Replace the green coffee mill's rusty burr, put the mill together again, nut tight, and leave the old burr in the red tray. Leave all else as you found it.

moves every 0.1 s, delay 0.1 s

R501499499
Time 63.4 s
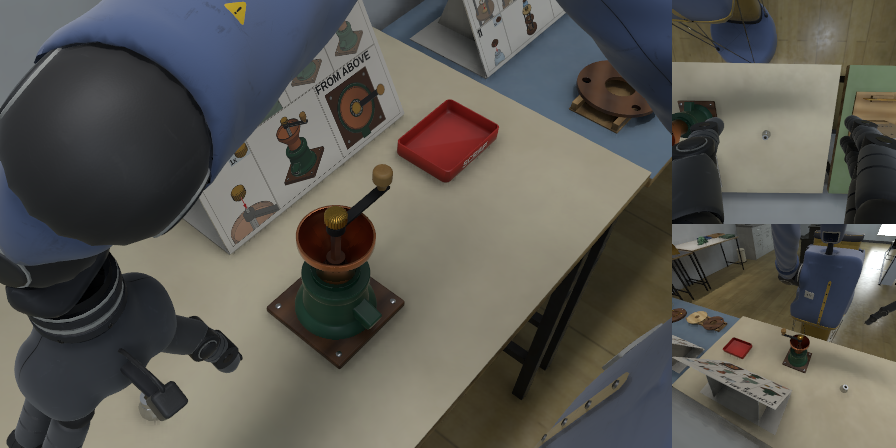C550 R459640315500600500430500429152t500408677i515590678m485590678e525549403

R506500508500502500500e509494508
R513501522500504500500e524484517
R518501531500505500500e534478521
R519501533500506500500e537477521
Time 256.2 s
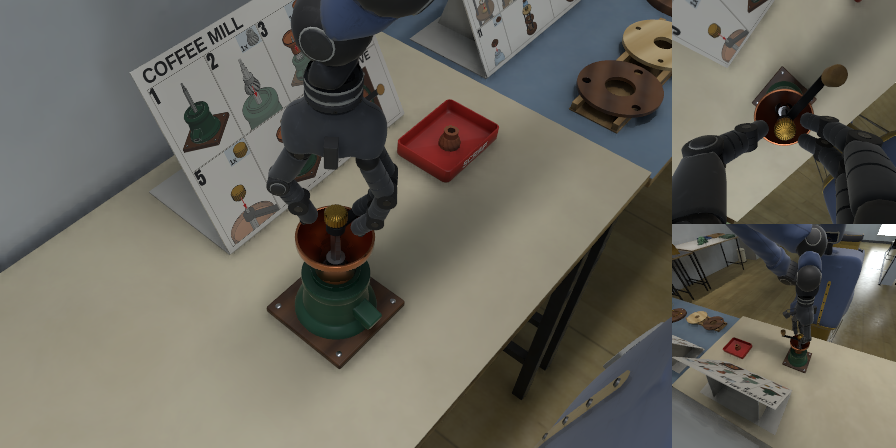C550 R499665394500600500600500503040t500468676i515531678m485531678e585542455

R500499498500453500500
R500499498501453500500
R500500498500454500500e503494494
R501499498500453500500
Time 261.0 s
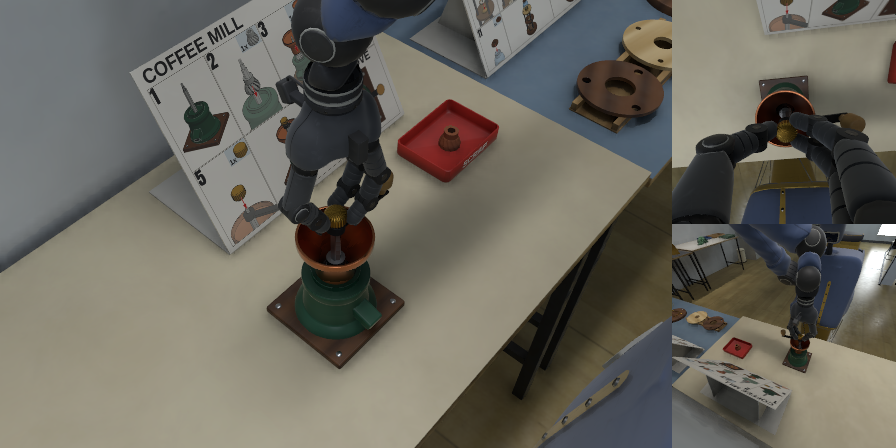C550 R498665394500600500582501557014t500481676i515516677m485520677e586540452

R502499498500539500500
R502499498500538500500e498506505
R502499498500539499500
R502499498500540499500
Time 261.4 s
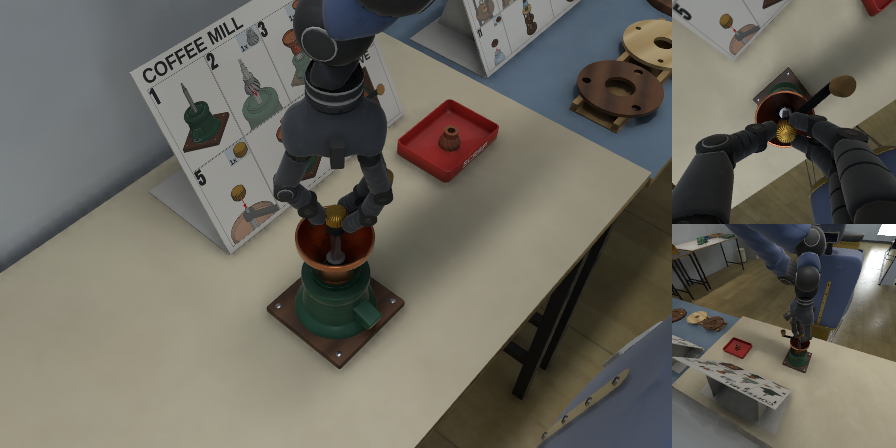C550 R499665394499600500600501500014t500481676i515516677m485519677e585542455

R502499498500539500500e499506506
R502499497500539500500t500524489i500486494m500482493
R502499497500539500500
R501499497500539499500e498506505
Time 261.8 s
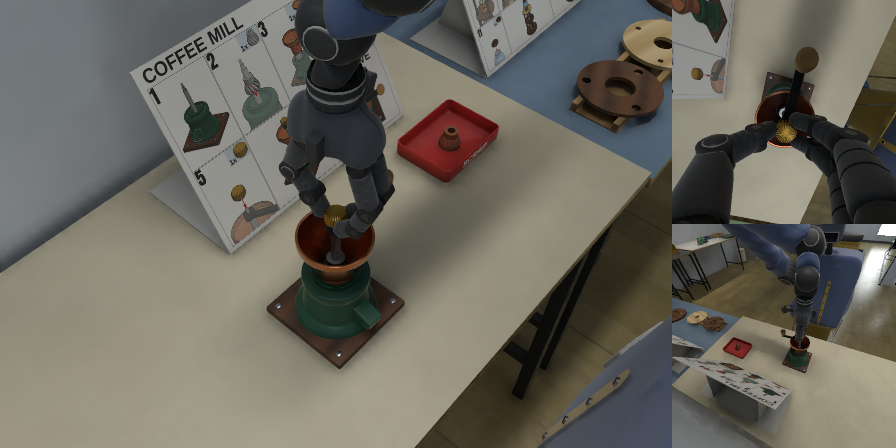C550 R499665395499600500582500443014t500481676i515516677m485519677e585544457

R501499497500539499500
R501499496500539500500
R501499496500539500500e498505505
R501499496500539500500e497504503
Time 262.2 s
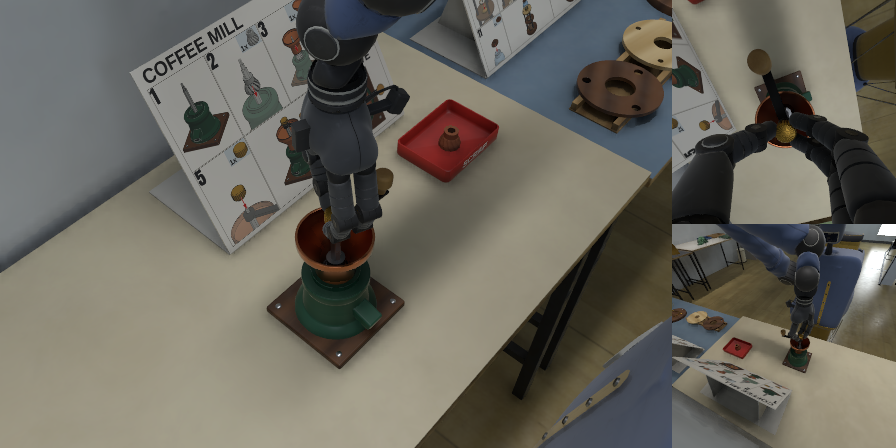C550 R499665395499600500542500409014t500480676i515516677m485519677e584547460

R500499496500539500500e497506505
R500499496500539500500e498507506
R500499496500539500500e497507505
R500499496500539500500e497507505
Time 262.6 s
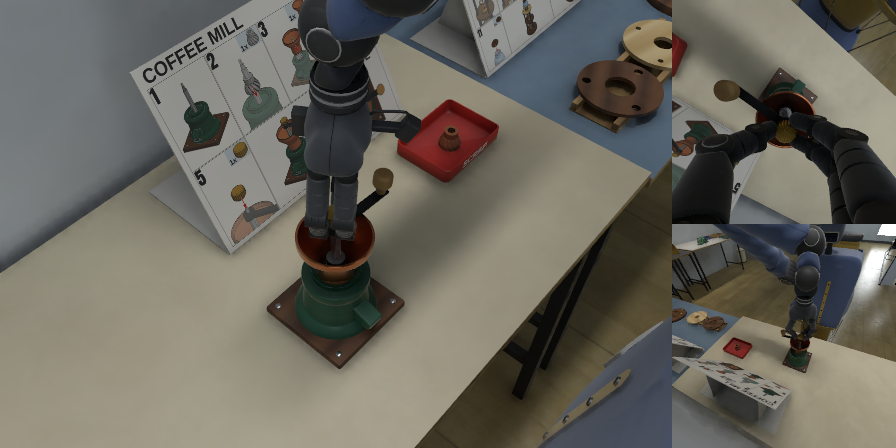C550 R500665394499600500476500403014t500480676i515516677m485519677e583549461

R499499496500539500500i500487495e498507506
R499498496499539500500e498507506
R499498496499538500500e498507506
R499499496500539500500e498507505
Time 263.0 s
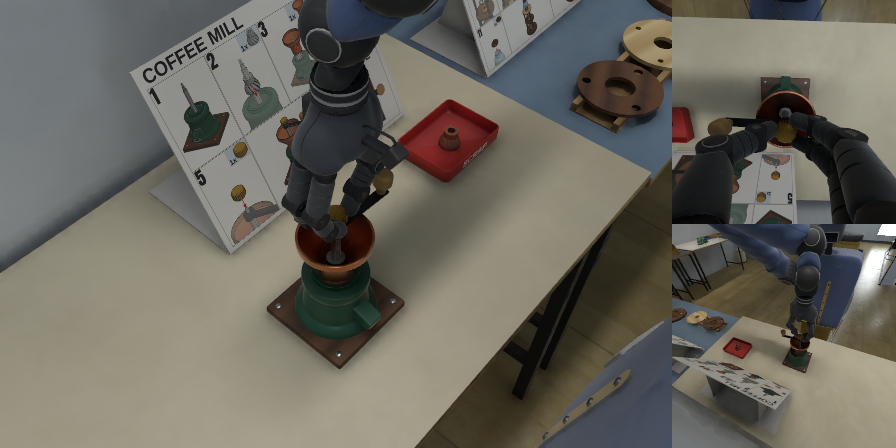C550 R500665394500600500431500428014t500481676i515516677m485519677e582551462

R499499497500539500500e498507505
R498498497500539500500
R498498497500539500500
R498499497500537500500e499505504
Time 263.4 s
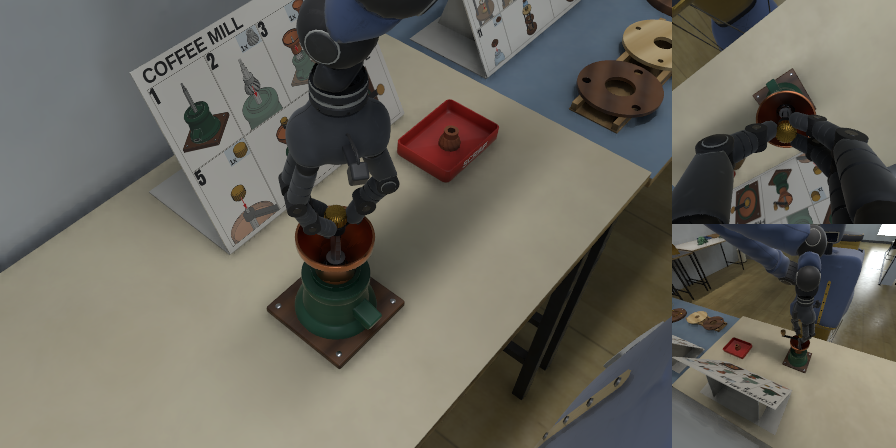C550 R500665394500600500401500487014t500481676i515516677m485519677e580553464

R498499497500523501500
hold
R499498498500501500500
hold
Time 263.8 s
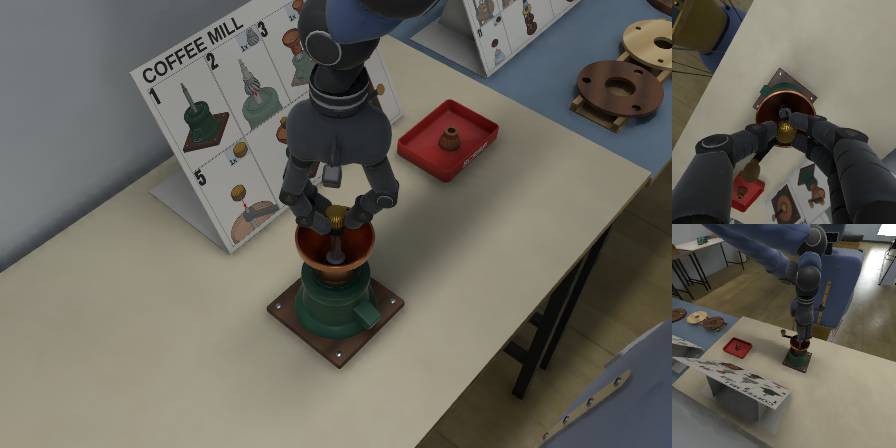C550 R500665393500600500401500515014t500481676i515516677m485519677e580554465

Rt500518493i500490497m500486495
Rt500506498i500497499m500495499
Rt500499500i500501500m500501500
R499498498t500498500i500502500m500502500
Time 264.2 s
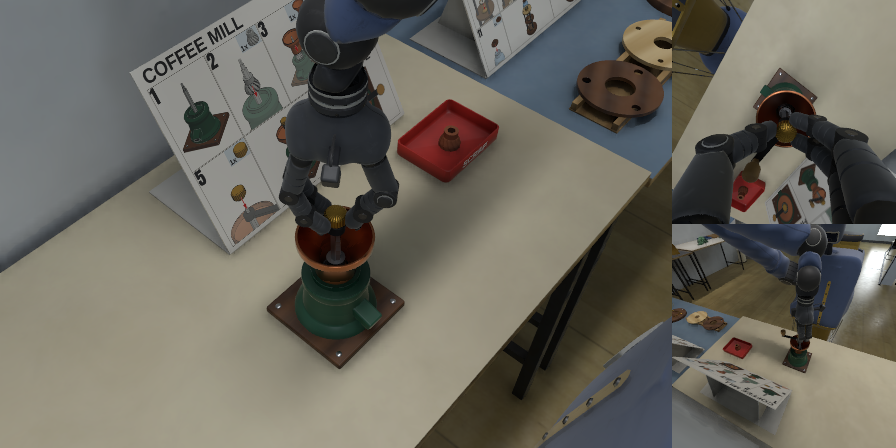C550 R500665393500600500401500516016t500480677i515517677m485520678e579554465

Rt500497500i500503500m500503500
Rt500497500i500504500m500504500
Rt500490499i500511500m500510500
Rt500492500i500510500m500507500
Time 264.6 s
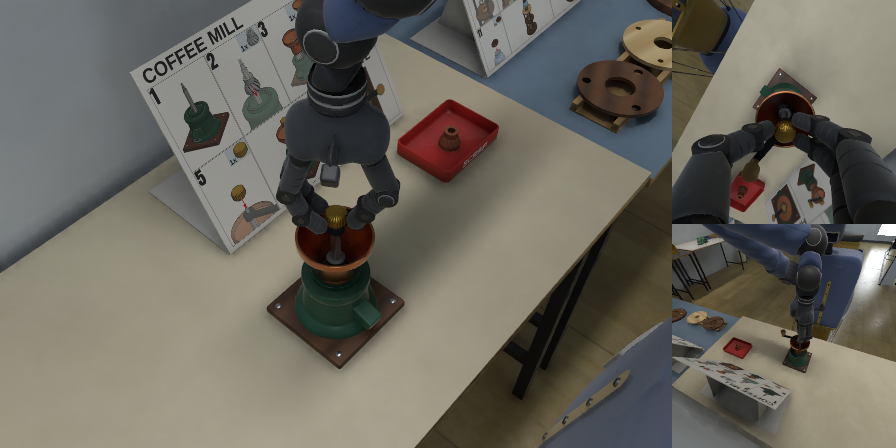C550 R499665393500600500401500515024t500475677i515520677m485524678e579554465

Ri500508500m500505500
hold
hold
R500499499500479500500
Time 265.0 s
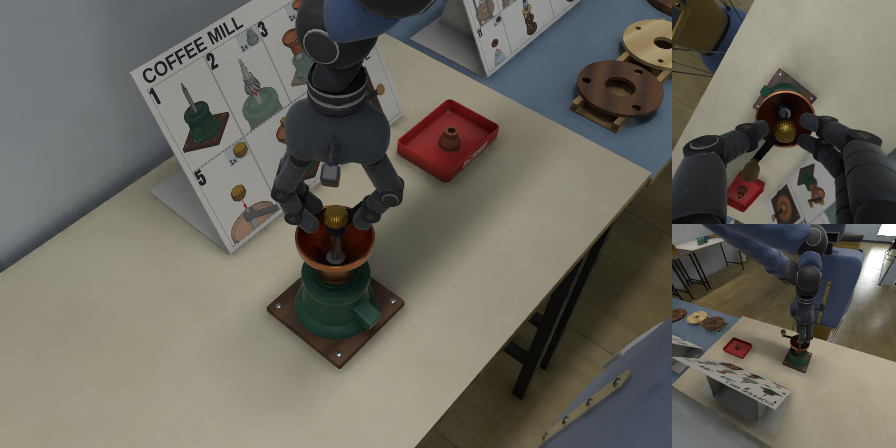C550 R499665393500600500401500515039t500469677i515529678m485530678e580554465

R501499499500459500500e504497499
R501499500500453500500
R500499500501453500500e504495498
R499499499500453500500
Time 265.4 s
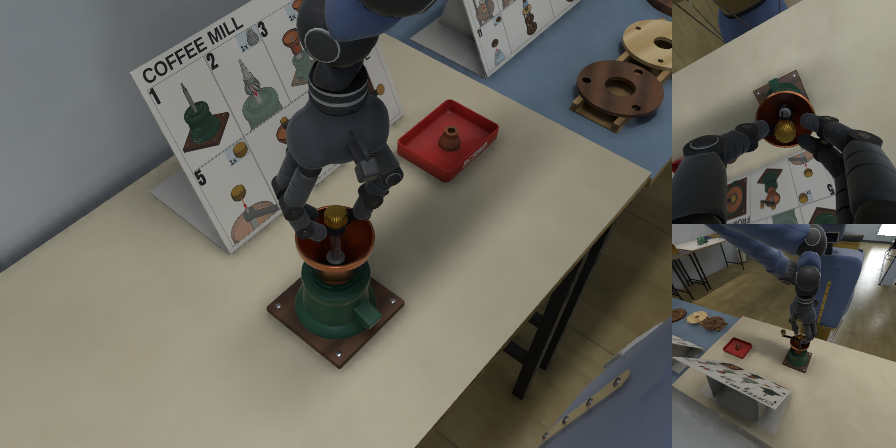C550 R500665394500600500409500459039t500468677i515530678m485530678e581553464

R500499499500452500500e504495497
R500499500500453500500
R500499499500453500500e504494496
R499499498500453500500
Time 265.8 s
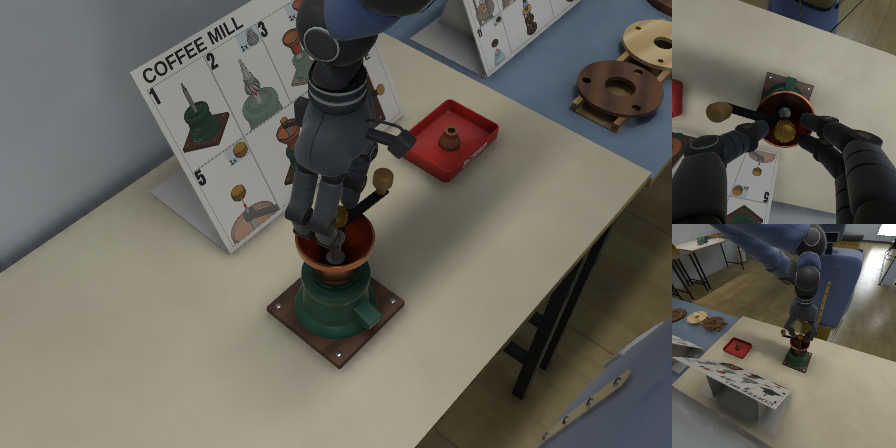C550 R500665394500600500459500409039t500468677i515530678m485530678e582550462

R499499498501453500500
R499499499501452500500e503495496
R500499499500453500500
R500499498500453500500e505494496
